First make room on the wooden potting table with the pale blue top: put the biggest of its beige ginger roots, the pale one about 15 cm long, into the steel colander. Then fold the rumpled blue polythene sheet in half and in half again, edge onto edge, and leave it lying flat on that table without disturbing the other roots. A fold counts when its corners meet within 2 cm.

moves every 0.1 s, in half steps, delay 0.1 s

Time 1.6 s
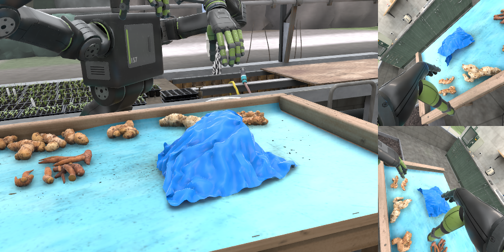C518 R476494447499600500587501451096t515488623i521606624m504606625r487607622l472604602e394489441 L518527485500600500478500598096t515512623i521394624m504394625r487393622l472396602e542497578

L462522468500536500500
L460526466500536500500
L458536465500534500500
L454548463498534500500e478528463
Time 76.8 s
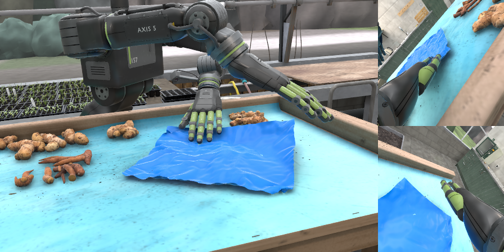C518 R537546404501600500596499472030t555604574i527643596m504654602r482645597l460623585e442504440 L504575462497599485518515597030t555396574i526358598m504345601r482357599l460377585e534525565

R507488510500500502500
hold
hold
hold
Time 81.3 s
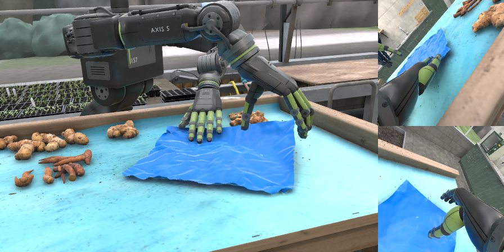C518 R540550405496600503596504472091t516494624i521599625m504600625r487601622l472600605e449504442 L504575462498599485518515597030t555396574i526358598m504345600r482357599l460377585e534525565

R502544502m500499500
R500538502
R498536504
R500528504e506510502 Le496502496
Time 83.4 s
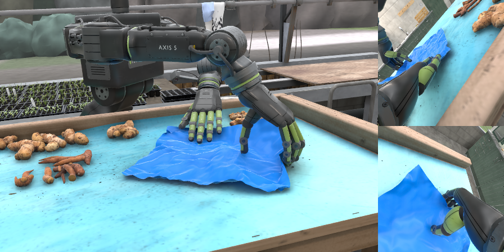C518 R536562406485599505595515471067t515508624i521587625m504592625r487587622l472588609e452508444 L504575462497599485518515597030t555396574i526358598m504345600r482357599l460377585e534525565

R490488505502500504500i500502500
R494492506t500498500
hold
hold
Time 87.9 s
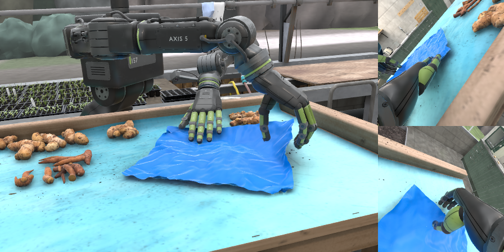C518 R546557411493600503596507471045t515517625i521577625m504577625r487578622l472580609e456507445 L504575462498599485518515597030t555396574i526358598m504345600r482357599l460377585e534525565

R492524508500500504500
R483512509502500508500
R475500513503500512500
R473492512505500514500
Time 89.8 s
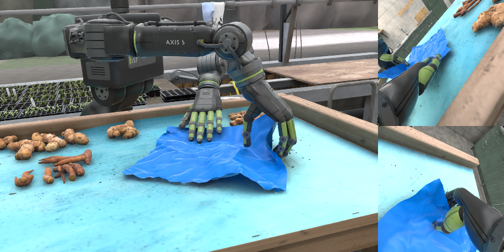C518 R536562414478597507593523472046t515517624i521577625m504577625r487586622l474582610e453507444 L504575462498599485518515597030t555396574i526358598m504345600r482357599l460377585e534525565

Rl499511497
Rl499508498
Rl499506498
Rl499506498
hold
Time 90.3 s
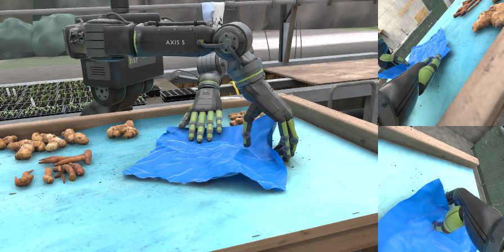C518 R536562414478597507593523472046t515516624i521577625m504577625r487597622l473596606e453507444 L504575462498599485518515597030t555396574i526358598m504345600r482357599l460377585e534525565

hold
hold
R498486502
R498476502
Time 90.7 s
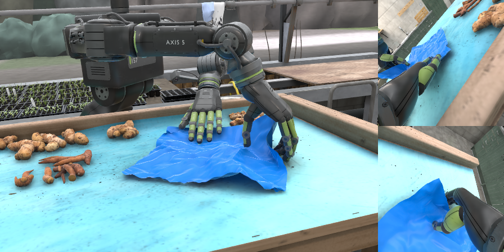C518 R536561414478597507593523472046t515516624i521577625m504577625r487597622l472600605e453507444 L504575462498599485518515597030t555396574i526358598m504345600r482357599l460377585e534525565

R496466502500500502500
R492462502
R490456503
R488454503500500502500
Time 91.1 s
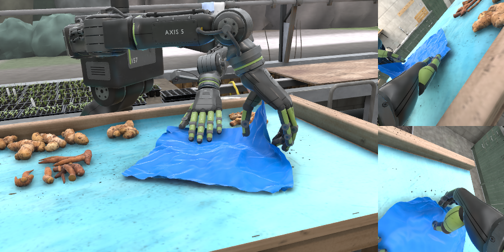C518 R535554413477597507593524472046t515516624i521577625m504577625r487597622l472600605e453504444 L504575462497599485518515597030t555396574i526358598m504345600r482357599l460377585e534525565

R486454503e500474500
R484456505500500502500
R480460507
R480464507502500502500
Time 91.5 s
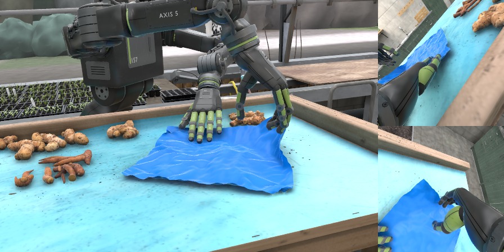C518 R532546414476597507593525472046t515516624i521577625m504577625r487597622l472600605e451499444 L504575462498599486518515597030t555396574i526358598m504345600r482357599l460377585e534525565

R484468505
R488476505
R492486504
hold
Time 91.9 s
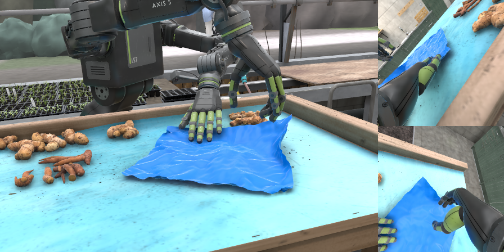C518 R529540414476597508592526472046t515516624i521577625m504577625r487597622l472600605e448496443 L504575462498599486518515597030t555396574i526358598m504345600r482357599l460377585e534525565

R498498504
hold
hold
hold
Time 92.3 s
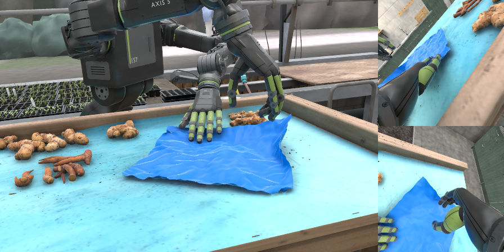C518 R529540414475597508592526472046t515516624i521577625m504577625r487597622l472600605e448496443 L504575462498599485518515597030t555396574i526358598m504345600r482357599l460377585e534525565

hold
hold
hold
hold
hold
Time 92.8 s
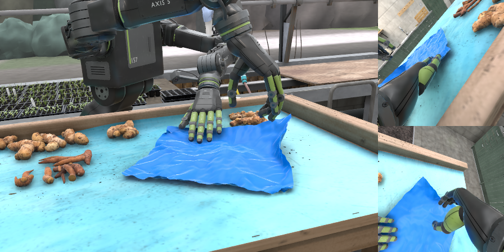C518 R529540414475597508592526472046t515516624i521577625m504577625r487597622l472600605e448496443 L504575462498599485518515597030t555396574i526358598m504345600r482357599l460377585e534525565

Rt500498500i500503500m500499500
Rt500491501i498511501m500486492r500490500l500496502
Rt500481501i496520501m501474477r501465490l503474505
Rt500477499i495523498m502472460r502449466l506447492
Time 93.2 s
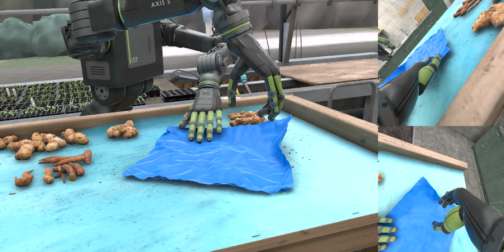C518 R529540414475597508592526472049t515513625i521582626m504572623r487594622l472599605e448496443 L504575462498599485518515597030t555396574i526358598m504345600r482357599l460377585e534525565

Rt500482497i496515496m502483460r503459452l507446463
Rm501494479r502482459l504470453
Rm500498493l501494470
Rm500500497l499503489
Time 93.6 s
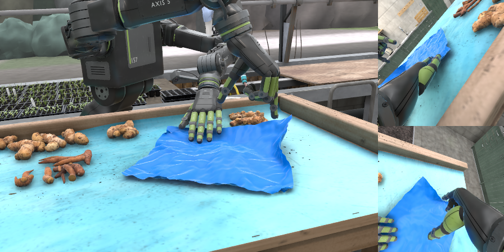C518 R529540414475597508592526472068t515490623i515602625m506544578r490540574l479537573e448496443 L504575462498599485518515597030t555396574i526358598m504345600r482357599l460377585e534525565

Rm500500497r500500498l500501496
Rl500501497
hold
Rl500500499
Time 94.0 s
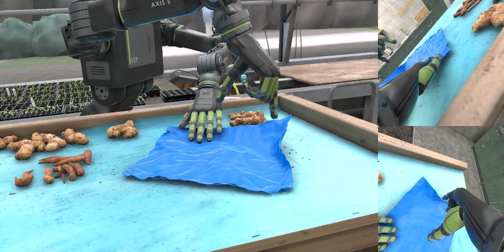C518 R529540414475597508592526472069t515488623i515601625m506544575r490540567l478539560e448496443 L504575462498599485518515597030t555396574i526358598m504345600r482357599l460377585e534525565

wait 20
Rt502508502i506506499m500495501r500496502l502497502
Rt505524502i507500501m500499506r500500508l501500506
Rt504523501i505498501m499504511r499502510l500502509
Ri501496501m499505511r498503511l498502509
Ri500495501m499506511r498505511l498503509
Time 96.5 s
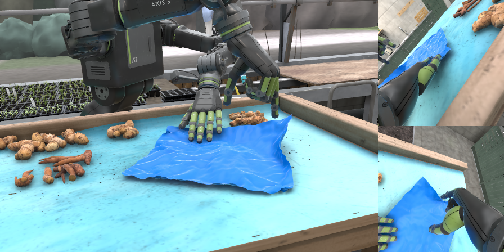C518 R529540414475597508592526472049t519508625i521601626m506542581r490539574l479539566e448496443 L504575462498599485518515597030t555396574i526358598m504345600r482357599l460377585e534525565

Ri500495501m500507511r499506510l498504509
Ri500494501m500508510r500507510l499505509
Ri500495500m500509510r500508510l500507508
Ri500496500m500511509r500509509l500508508
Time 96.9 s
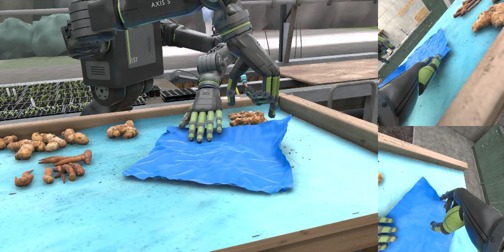C518 R529540414475597508592526472045t519513624i522595627m505551596r488546588l476543578e448496443 L504575462498599485518515597030t555396574i526358598m504345600r482357599l460377585e534525565

Ri500495500m500512509r500510509l500507507
Ri500494499m500513508r500511508l500505506
Ri500494499m500513507r500512507l500503505
R500498502i500498500m500506503r500505503l500501502
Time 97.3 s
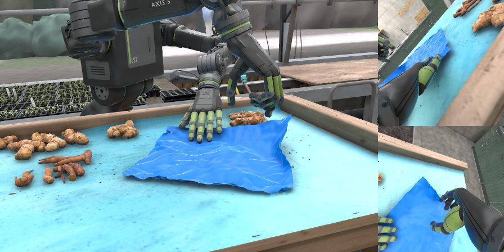C518 R529540414475597508592526472049t519513624i522587627m505566608r488558601l477552588e448496443 L504575462498599485518515597030t555396574i526358598m504345600r482357599l460377585e534525565

R508502500498498498500i500497499m499505502r500505503l500501502
R518508497496498494500m499503502r500505502l500501502
R535516488495498488500r500505502
R549524483495498482500i500498500m500502502r500505502l501501502
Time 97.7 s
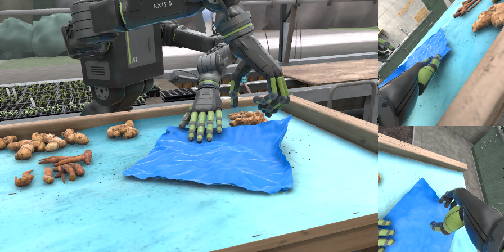C518 R531541413477597507593524473050t519513624i521582625m504575613r488567605l477554592e449497443 L504575462498599486518515597030t555396574i526358598m504345600r482357599l460377585e534525565

R549534485495498482500l501502502
R539540488495498484500m500501502r500503502
R522544493495498490500m500501502r500502502l500502502
R508548500m500502502
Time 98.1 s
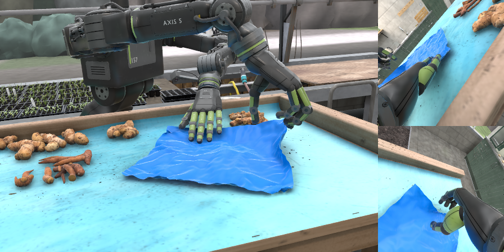C518 R541548410489599504596511474051t519513624i521581625m504577615r488572608l477556594e454503445 L504575462497599485518515597030t555396574i526358598m504345600r482357599l460377585e534525565

R500544504m500502502r500502502l500501502
R498538504m500502502l500501502e502516500
R498530504m500502502r500502502e504510500
R498522504m500502502l500502502
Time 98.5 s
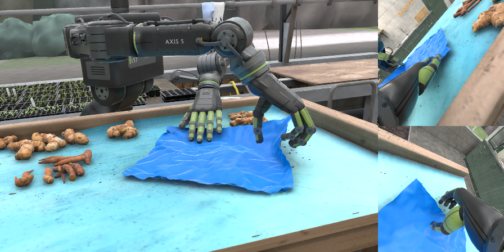C518 R543558409491600503596509474052t519513624i521580625m504579618r488575610l477558597e454507445 L504575462498599485518515597030t555396574i526358598m504345600r482357599l460377585e534525565

R498510502m500502502r500502502
Rm500502501
Rm500502501r500502501l500502501
Rm500502501r500502501
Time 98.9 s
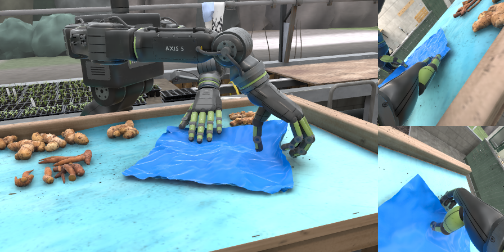C518 R542562409491600503596509474054t519513624i521580625m504583620r488577613l477560599e454509445 L504575462498599485518515597030t555396574i526358598m504345600r482357599l460377585e534525565

Rm500502501r500502501l500501501
R500498504m500502501r500501501l500501501
Rt500509501i500496501m500502501r500501501l500501501
Rt500511500i502497501m500502501r500501501l500501501
R498496504t501512500i502492499m500502501r500502501l500501501
Rt501512499i501492499r500502501l500501501
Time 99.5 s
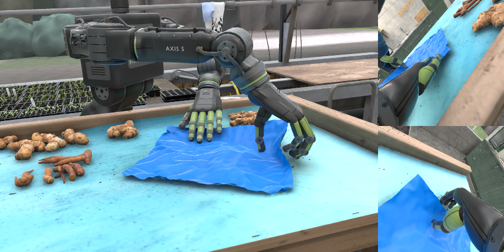C518 R543562409491600503596509474047t519520625i522578626m504586622r488580614l477562601e454509445 L504575462498599485518515597030t555396574i526358598m504345600r482357599l460377585e534525565

Rt501511499i499492499m500501501r500502501l500501501
Rt501511499i499493499m500501501r500501501l500501501
Rt501511498i499493498m500501501r500501501l500501501
Rt501511498i499493498m500502501r500501501l500501501
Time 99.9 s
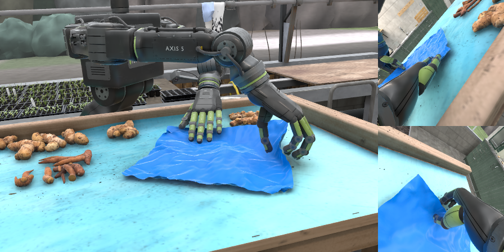C518 R543562409491600503596509474029t520534624i522568625m504588623r488582616l477563602e454509445 L504575462498599485518515597030t555396574i526358598m504345600r482357599l460377585e534525565

Rt502511498i500493498m500502501r500502501l500502501
Rt502509498i500493498m500502501r500502501
Rt501506498i500494498r500502501l500502501
Ri499494498
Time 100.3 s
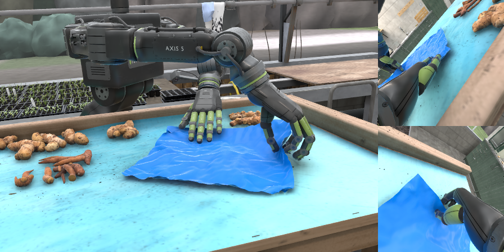C518 R543562409491600503596509474014t522546622i522560623m504590625r488584617l477565603e454509445 L504575462498599485518515597030t555396574i526358598m504345600r482357599l460377585e534525565

Rr500502501l500501501
Rl500501501
Rr500502501l500501501
Rr500502501l500502501
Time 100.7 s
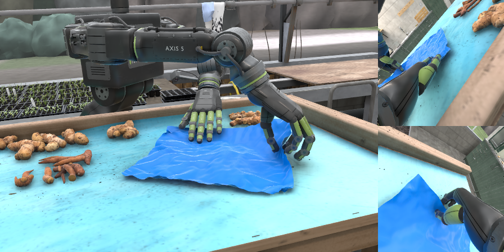C518 R543562409491600503596509474015t522545622i522560623m504591625r488587618l477567605e454509445 L504575462498599485518515597030t555396574i526358598m504345600r482357599l460377585e534525565

hold
Rr500502501l500502501
Rr500502501l500502501
Rr500502501l500502501
Rr500502501l500502501
Rr500502501l500502501
Rr500503501l500502501
Ri500494498r500503500l500503501
Rr500503500
R496488504498502496500l500503500
R492478506497502490500l499503500
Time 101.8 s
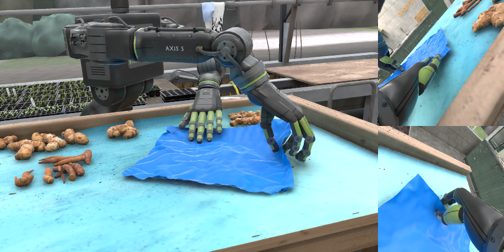C518 R543562409491600503596509474015t522545622i522560623m504591625r488595621l476575608e454509445 L504575462498599485518515597030t555396574i526358598m504345600r482357599l460377585e534525565

R486460505495502484500
R479450509493502478500
R473442510492502473500l500501500
R469444512492500471500
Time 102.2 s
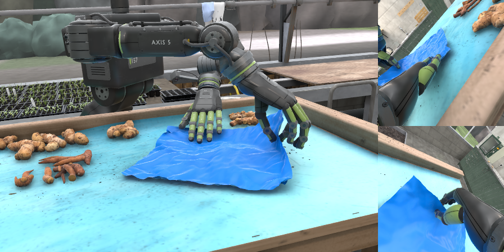C518 R540555410503600500596497472015t522545622i522560623m504591625r488596621l475578608e443506440 L504575462497599485518515597030t555396574i526358598m504345600r482357599l460377585e534525565

R467446514492500471500
R463450516492500473500
R457454517491500475500e424494494
R455460517493500478500
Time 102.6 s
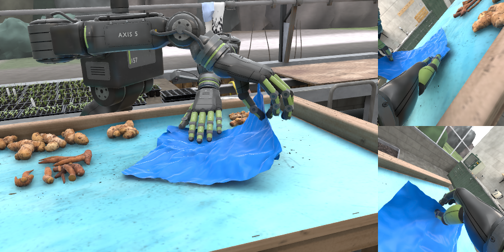C518 R534544412523597493593476473015t522545622i522560623m504591625r488596621l475578608e425505436 L504575462498599486518515597030t555396574i526358598m504345600r482357599l460377585e534525565

R451464519493500480500
R449470519493500482500
R447472521495500484500
R447478521497500486500
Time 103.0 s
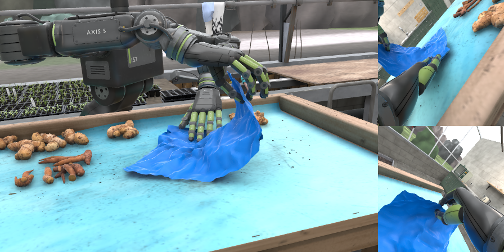C518 R524536415539592488588460474015t522545622i522560623m504591625r488596621l475578608e408506436 L504575462498599486518515597030t555396574i526358598m504345600r482357599l460377585e534525565

R447482521497498488500
R447488521498498492500
R457492517498500496500
R471494512
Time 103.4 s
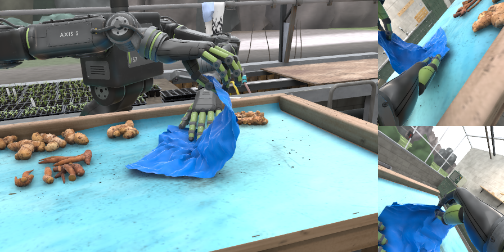C518 R513533418547587487584451476015t522545622i522560623m504591625r488596621l475578608e394507439 L504575462498599486518515597030t555396574i526358598m504345600r482357599l460377585e534525565

R488496507
hold
hold
hold
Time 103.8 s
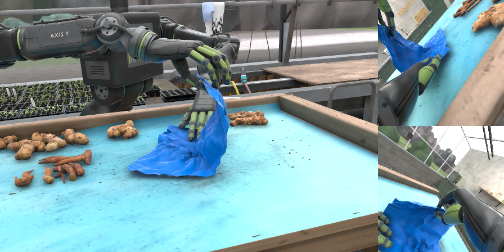C518 R509532419547587486583451476015t522545622i522560623m504591625r488596621l475578608e390508440 L504575462498599486518515597030t555396574i526358598m504345600r482357599l460377585e534525565

hold
hold
hold
hold
R488500505500500498500
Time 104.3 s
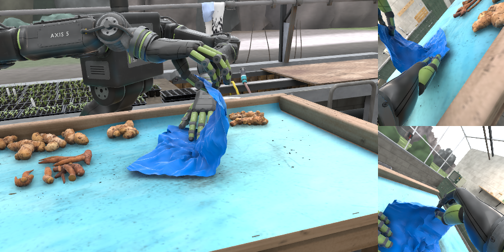C518 R509532419547587486584451476015t522545622i522560623m504591625r488596621l475578608e390508440 L504575462498599485518515597030t555396574i526358598m504345600r482357599l460377585e534525565

R475504509500502498500
R463506512498504498500
R455510515498504498500
R453514515500504498500
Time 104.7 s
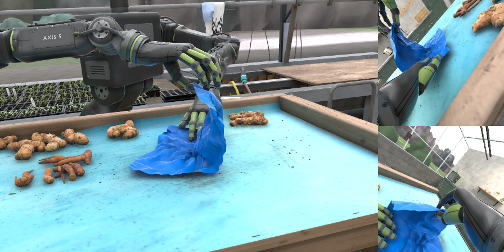C518 R503534420548586485582449474015t522545622i522560623m504591625r488596621l475578608e385509442 L504575462498599485518515597030t555396574i526358598m504345600r482356599l460377585e534525565

R453516515500506498500
R455518515498506498500e456510527
R457522515498506498500e458512530
R459526514498506498500e462510528
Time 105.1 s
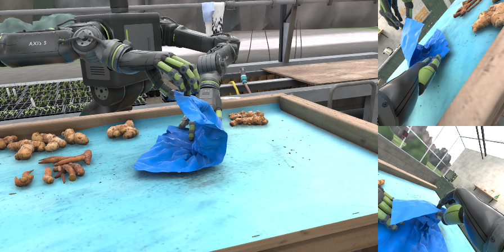C518 R493538423550585483580448471015t522545622i522560623m504591625r488596621l475578608e375510447 L504575462498599485518515597030t555396574i526358598m504345600r482356599l461377585e534525565

R461526512498504498500e466506528
R469526510500504498500e473508522 Le496496496
R479518509500504498500 Li501501501
R490510505
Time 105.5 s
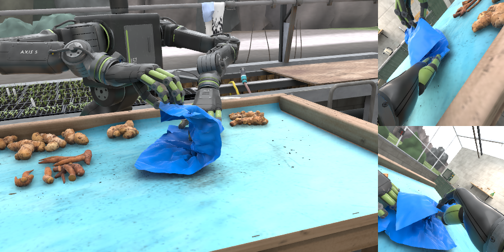C518 R486544424551584480578446469015t522545622i522560623m504591625r488596621l475578608e368512453 L504575462498599486518515597030t555396574i525358598m504345600r482356599l461377584e534525565

hold
hold
hold
hold
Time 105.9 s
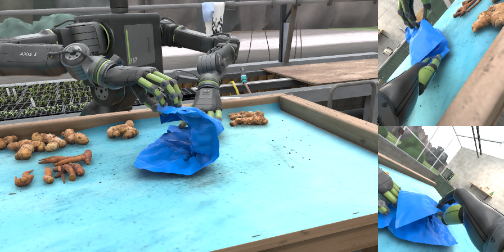C518 R485545425550584480578446468015t522545622i522560623m504591625r488596621l475578608e366513454 L504575462498599485518515597030t555396574i526358598m504345600r482356599l461377585e534525565

hold
hold
R502486502500500502500 L500500504502500500500
R508476500500498504500
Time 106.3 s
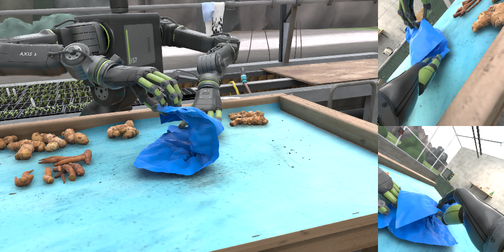C518 R485545425550584480578446468015t522545622i522560623m504591625r488596621l475578608e367513454 L504575462498599485518515597030t555396574i526358598m504345600r482356599l461377585e534525565

R516462499502496506500
R522450497504496508500
R532448496504494508500
R539452492503494510500
